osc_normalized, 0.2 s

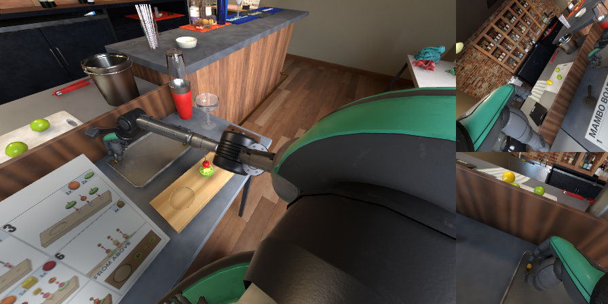R 641 -24 23, -9 33 -94, 97 22 -2, 12, tips 15 28 124, 15 66 126, 7 44 74, -10 40 66, -21 39 60. L 320 422 454, 35 10 -93, -91 28 -31, 96, tips 15 12 123, 21 -106 124, 4 -106 125, -13 -107 122, -28 -104 102. Base. Head -43 46. Camera 79 -55 508, 48 -47 -74, -68 -73 3

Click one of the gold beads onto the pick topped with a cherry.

[0.000, 0.004, -0.008, 0.000, 0.000, 0.000, 0.76, 0.000, 0.000, 0.000, 0.000, 0.000, 0.000, 0.000, 0.000, 0.000, 0.000, 0.000, 0.000, 0.000, 0.000, 0.000, 0.000, 0.000, 0.000, 0.000, 0.000, 0.000, -1.00, 0.000, 0.000, 0.000, 0.000, 0.000, 0.000, 0.000, 0.000, 0.000, 0.000, 0.000, 0.000, 0.000, 0.000, 0.000, 0.000, 0.000, 0.000, 0.000, 0.000]
